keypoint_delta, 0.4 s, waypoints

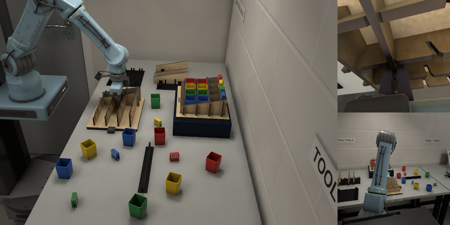R -197 679 1142, 0 100 0, -6 0 -100, 5. Base. Camera 731, 1 55 83, 100 -2 0

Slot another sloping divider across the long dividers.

R500500500501500510499500490 B500500500
